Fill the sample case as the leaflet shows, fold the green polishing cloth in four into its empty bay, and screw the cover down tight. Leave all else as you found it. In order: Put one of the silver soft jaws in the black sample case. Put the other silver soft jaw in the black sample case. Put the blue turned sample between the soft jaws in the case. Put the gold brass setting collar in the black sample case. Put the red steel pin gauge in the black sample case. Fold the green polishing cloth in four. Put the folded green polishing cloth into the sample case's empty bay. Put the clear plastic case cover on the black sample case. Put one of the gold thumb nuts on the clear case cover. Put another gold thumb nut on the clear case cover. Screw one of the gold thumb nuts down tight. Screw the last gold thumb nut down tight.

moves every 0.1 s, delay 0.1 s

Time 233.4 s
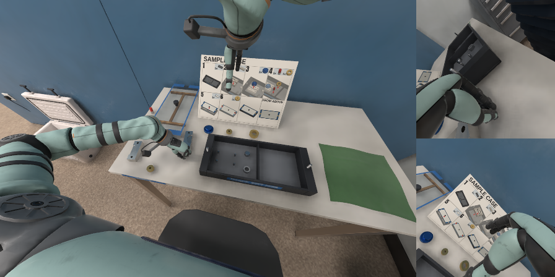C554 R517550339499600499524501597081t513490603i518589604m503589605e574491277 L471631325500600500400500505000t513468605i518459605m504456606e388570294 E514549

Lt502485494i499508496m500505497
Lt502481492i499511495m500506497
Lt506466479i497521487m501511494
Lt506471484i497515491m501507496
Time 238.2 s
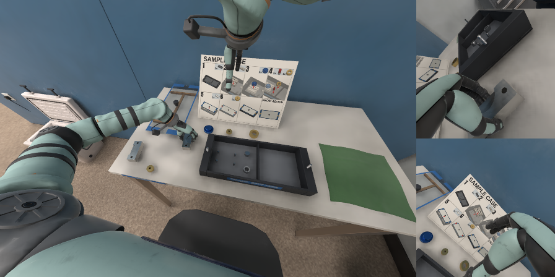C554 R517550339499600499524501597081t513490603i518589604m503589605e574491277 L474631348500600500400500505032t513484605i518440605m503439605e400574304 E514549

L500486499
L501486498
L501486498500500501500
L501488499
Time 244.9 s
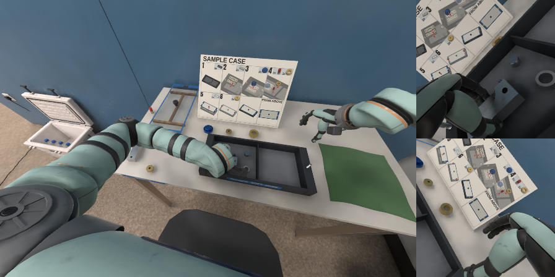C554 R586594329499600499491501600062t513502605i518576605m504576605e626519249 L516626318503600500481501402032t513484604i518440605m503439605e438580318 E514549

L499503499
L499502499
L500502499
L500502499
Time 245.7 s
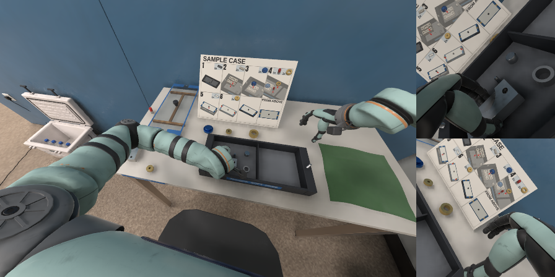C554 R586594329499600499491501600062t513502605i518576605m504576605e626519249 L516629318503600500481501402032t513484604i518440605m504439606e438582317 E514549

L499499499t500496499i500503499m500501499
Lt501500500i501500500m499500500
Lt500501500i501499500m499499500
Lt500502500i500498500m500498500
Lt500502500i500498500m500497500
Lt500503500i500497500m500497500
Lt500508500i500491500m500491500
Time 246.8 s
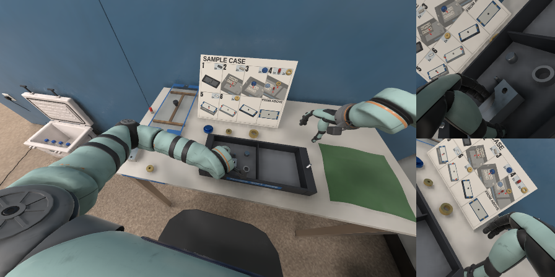C554 R586594329499600499491501600062t513502605i518576605m504576605e626519249 L516629318503600500481501402053t512494604i518428606m503428606e438582317 E514549

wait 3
L499489499
L499480499
L499473500501501501500
L499468500501502502500e504479509
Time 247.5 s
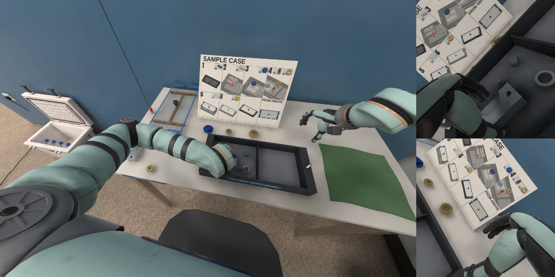C554 R586594329499600499491501600062t513502605i518576605m504576605e626519249 L516625318503600500481501402053t512494604i518428606m503428606e438580318 E514549

L498464501500502502500e503474511
L496463502500503501500
L487469502500507501500
L477478503500511501500
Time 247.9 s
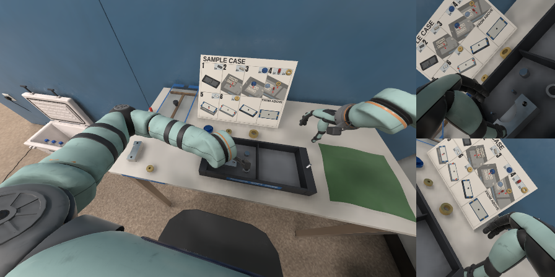C554 R586594329499600499491501600062t513502605i518576605m504576605e626519249 L515611319501600501477501403053t512494604i518428606m503428606e438570322 E514549

L468488505500514501500
L462495507499515501500m500499500
L459497507499516500500
L459498507500517500500i500499500
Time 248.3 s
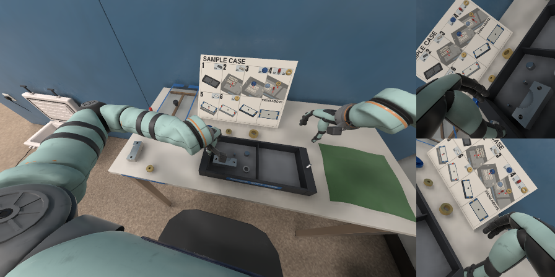C554 R586594329499600499491501600062t513502605i518576605m504576605e626519249 L502605321500600500458500409053t512494604i518428606m503428606e419566319 E514549

L459498507500517500500
L459499506500516500500
L460499506500516500500
L460499507500517500500t500501500m500499500
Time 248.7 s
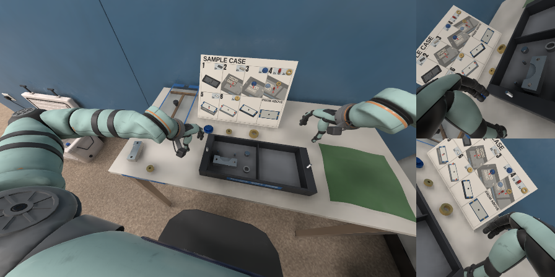C554 R587594329499600499491501600062t513502605i518576605m504576605e627519249 L484604324500600500437500423054t512494604i518427606m503427606e394560304 E514549

L461499508500517500500
L462499509500517500500
L463499508500517500500
L463498507500517500500i500499500
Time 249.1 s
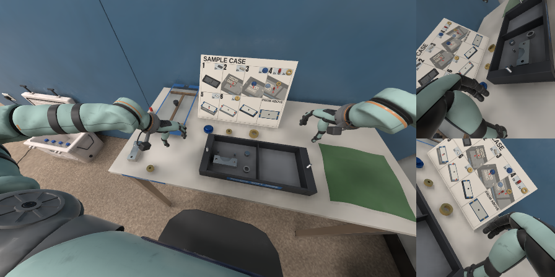C554 R587594329499600499491501600062t513502605i518576605m504576605e627519249 L466604328500600500419500442055t512495604i518427606m503427606e381545289 E514549

L462499507500517501500
L461500506500516501500
L461503505500515500500
L461507504500515500500t500501500m500499500
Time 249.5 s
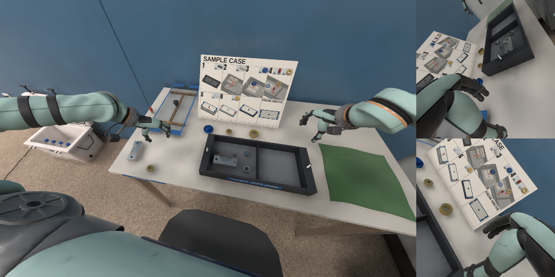C554 R587594329499600499491501600062t513502605i518576605m504576605e627519249 L449605332500600500407500463055t512495604i518426606m503427606e377535279 E514549

L464510502500514500500
L468511500500512500500
L471512499500510500500
L473512499500509501500i500499500
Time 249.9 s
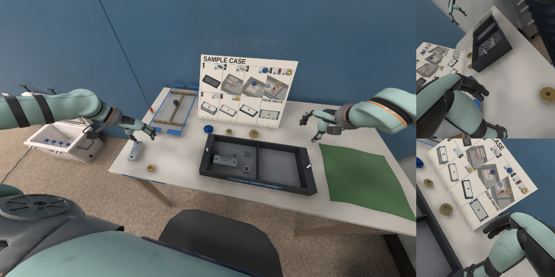C554 R587594329499600499491501600062t513502605i518576605m504576605e627519249 L432609333501600501401501483056t512495604i518426606m503426606e376534276 E514549

L476510498500508501500
L478508497500507501500
L481507498500506501500
L484506499500505500500
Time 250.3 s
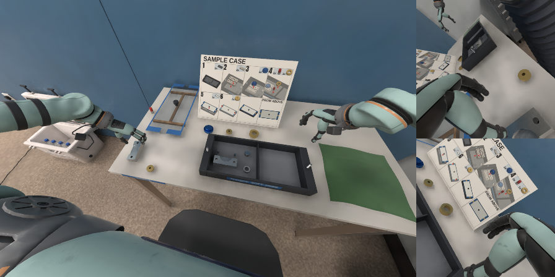C554 R587594329499600499491501600062t513502605i518576605m504576605e627519249 L421614333501600500400501496057t512495604i518426606m503426606e376536276 E514549

L487505498500504500500
L490504498500503501500
L494502499501502501500
hold
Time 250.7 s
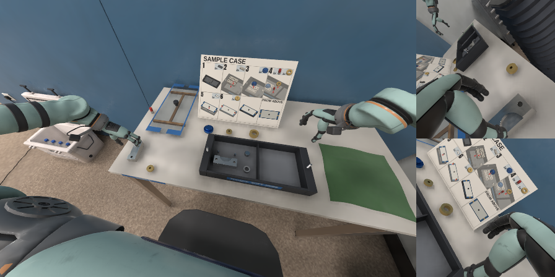C554 R587594329499600499491501600062t513502605i518576605m504576605e627519249 L415617333501600500400501502057t512495604i518426606m503426606e375538276 E514549

L500498498500500500500
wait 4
L501498499
L502498499
hold
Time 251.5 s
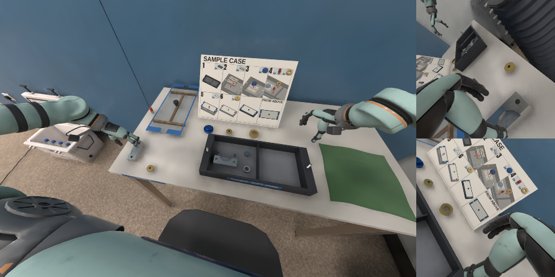C554 R587594329499600499491501600062t513502605i518576605m504576605e627519249 L414618333501600501400501503057t512495604i518426606m503426606e375538276 E514549

hold
hold
L501506499i500501500
L501513500t500499500m500501500
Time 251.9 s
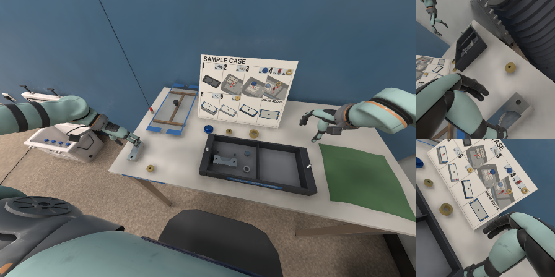C554 R587594329499600499491501600062t513502605i518576605m504576605e627519249 L415618333501600501400501503057t512495604i518426606m503426606e375538276 E514549

L501516500t501495500i500502500
L501516500500500501500t500498500m500502500
L501514499t500496500i500502500
L500512499t500501500i500501500
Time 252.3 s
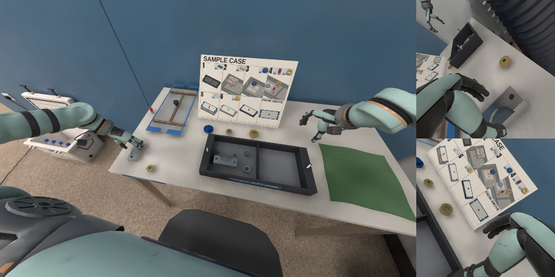C554 R587594329499600499491501600062t513502605i518576605m504576605e627519249 L415626333500600500400500503053t513493604i518427606m503427606e375543278 E514549

L500510499500501500500
L500508498
L500504498
hold
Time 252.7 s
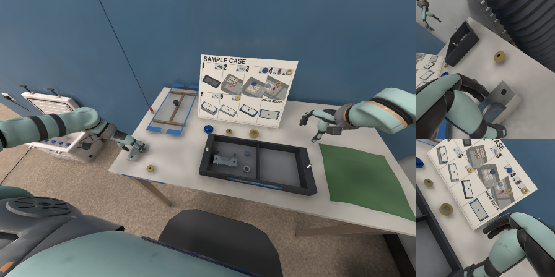C554 R587594329499600499491501600062t513502605i518576605m504576605e627519249 L415631333500600500400500504053t513493604i518428606m503428606e376548279 E514549

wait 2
Lt500495500i500504500m500505500
hold
Lt500495500i500504500m500505500
Lt500496500i500505500m500506500
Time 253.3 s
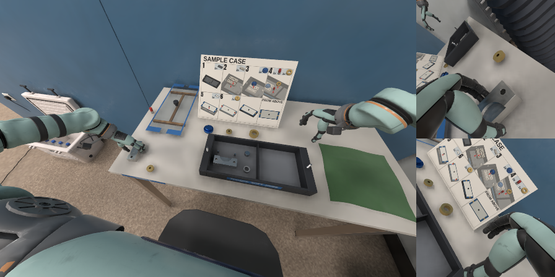C554 R587594329499600499491501600062t513502605i518576605m504576605e627519249 L415631333500600500400500504047t513490605i518431606m503431606e376548279 E514549

Lt500496500i500505500m500506500
Lt500496500i500505500m500506500
Lt500496500i500506500m500503500
Lt500496500i500506500m500500499
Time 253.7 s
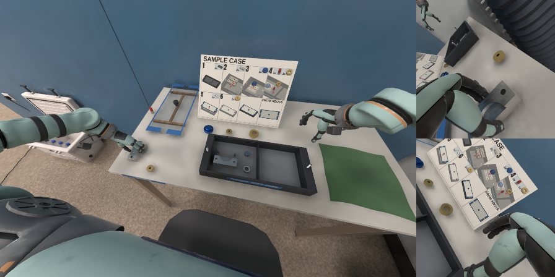C554 R587594329499600499491501600062t513502605i518576605m504576605e627519249 L415631333500600500400500504037t513486605i518436606m504437606e376548279 E514549

Lt500499500i500503500
Lt500497499m500503499
Lt500492499i500505499m500505500
hold
Lt501491499i500506499
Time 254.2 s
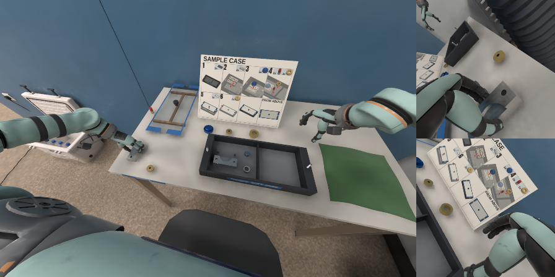C554 R587594329499600499491501600062t513502605i518576605m504576605e627519249 L415631333500600500400500504032t513484604i518439606m503439605e376548279 E514549

Lm500504499
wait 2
L500495499
L500491499
L500489498
L500489498
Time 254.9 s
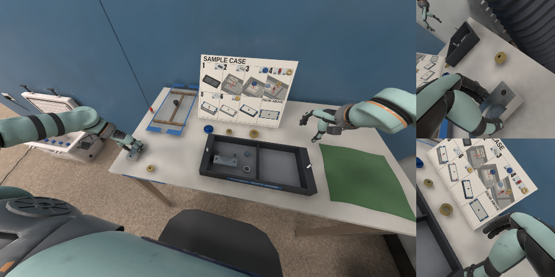C554 R587594329499600499491501600062t513502605i518576605m504576605e627519249 L415629333500600500400500504032t513484605i518439606m503439606e376547278 E514549

L501489498
L501489498
hold
hold
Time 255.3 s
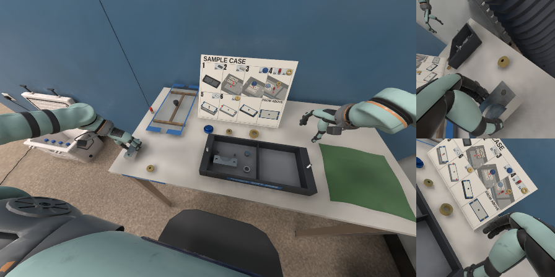C554 R587594329499600499491501600062t513502605i518576605m504576605e627519249 L415625333500600500400500504032t513484605i518439606m503439606e375544278 E514549

hold
L503489499500498500500
L505479499500496500500
L506473498500495500500
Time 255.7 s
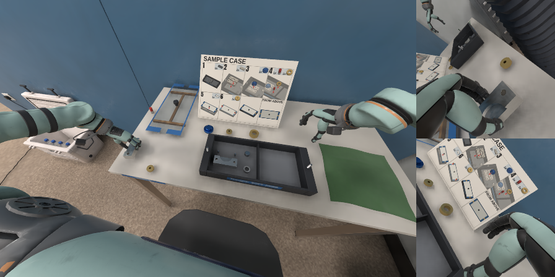C554 R587594329499600499491501600062t513502605i518576605m504576605e627519249 L416622332500600500400500502032t513484605i518439606m503439606e375542277 E514549

L508470497500494500500
L513470497500493500500
L518473498500492500500
L524481499500490499500
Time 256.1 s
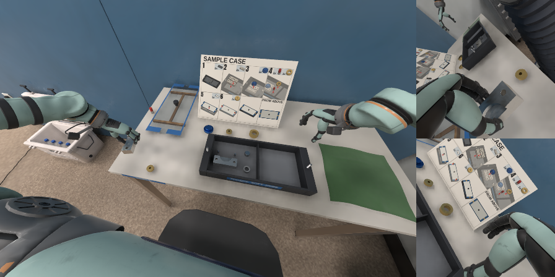C554 R587594329499600499491501600062t513502605i518576605m504576605e627519249 L420610332499600500400499492032t513484605i518440606m503439606e376533274 E514549

L529490499499487499500
L532494498499487500500
L535496498500487500500
L536496499501487500500
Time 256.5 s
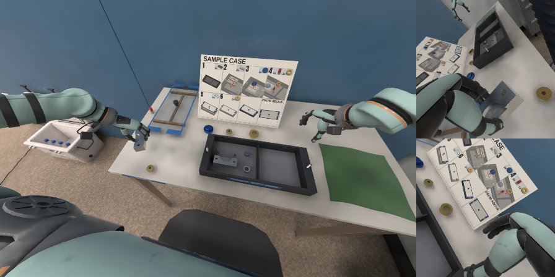C554 R587594329499600499491501600062t513502605i518576605m504576605e627519249 L433607332499600499404499473032t513484605i518440606m503439606e376530274 E514549

L536495500501487499500
L535496499500487499500
L535497497500487500500
L536497497500487500500
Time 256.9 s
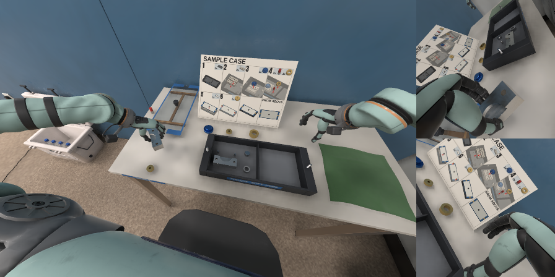C554 R587594329499600499491501600062t513502605i518576605m504576605e627519249 L449606332499600499411499454032t513484605i518440606m503439606e377536279 E514549

L537496497500487499500
L535497497501486500500e513523525
L534498498501486500500
L535498498500486499500
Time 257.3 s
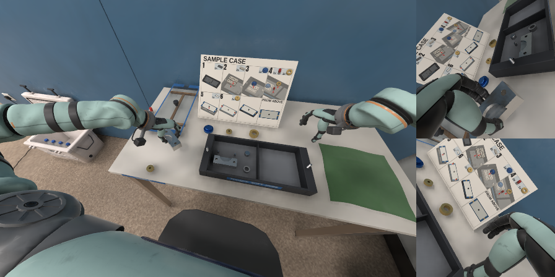C554 R587594329499600499491501600062t513502605i518576605m504576605e627519249 L465606331499600499422499437032t513484605i518440606m503439606e380545288 E514549

L535497498500487499500
L534497498501487500500
L533498498501487500500
L534499497500487500500
